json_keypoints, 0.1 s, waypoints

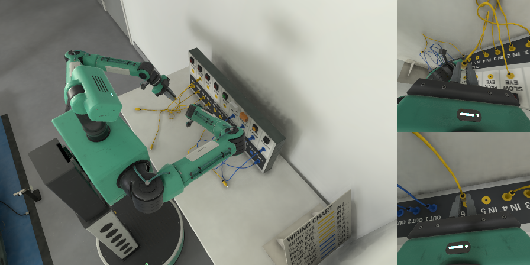R 661 48 868, 63 -9 -77, 13 99 0, 13. L 515 226 1017, 36 -53 -76, 82 57 0, 13. Base. Camera -26 -627 2127, 37 43 -82, 77 -64 0
{"right": {"points": [584.3, 58.2, 960.6, 658.3, 31.6, 868.5, 662.7, 63.9, 868.4]}, "left": {"points": [471.0, 290.0, 1108.2, 528.3, 235.4, 1016.5, 501.4, 216.8, 1016.6]}, "base": [0.0, 0.0, 0.000]}

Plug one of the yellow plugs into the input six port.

{"right": {"points": [589.1, 59.5, 960.5, 664.0, 39.2, 868.4, 666.6, 59.0, 868.4]}, "left": {"points": [471.0, 289.5, 1108.5, 523.0, 231.3, 1016.7, 506.5, 220.0, 1016.8]}, "base": [0.8, 0.0, 0.000]}
